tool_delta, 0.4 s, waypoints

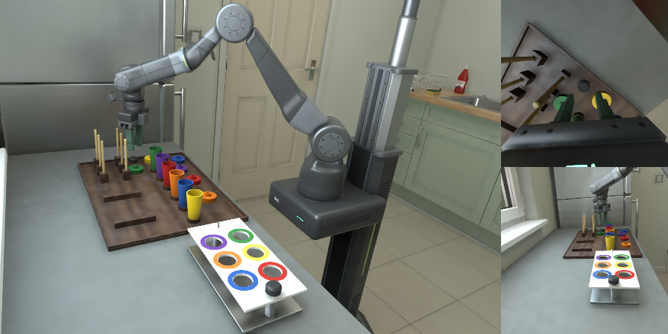R -345 449 1174, 0 100 0, 28 0 96, 40. Base. Camera 523, 4 39 92, 100 -9 0

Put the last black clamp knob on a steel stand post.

R500499550500500498500 B500500500
